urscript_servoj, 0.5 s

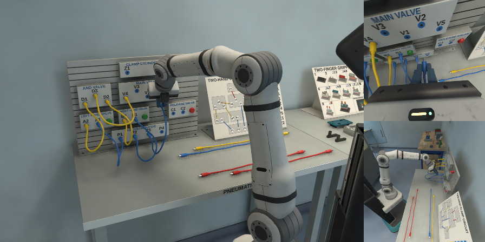R joints 37 10 93 -24 44 38, 501 -409 230, 28 -56 -78, -89 -46 1, 13. Torso joints 340. Base. Camera 149 679 606, 22 -90 -37, -97 -24 0
servoj([0.6425, 0.1666, 1.6284, -0.4193, 0.7655, 0.6707])
rq_move(226)
set_torso([0.340])
set_base([0.000, 0.000, 0.0000])

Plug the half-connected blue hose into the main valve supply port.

servoj([0.6530, 0.2314, 1.5147, -0.2785, 0.7381, 0.4403])
rq_move(255)
set_base([0.000, 0.000, -0.0001])
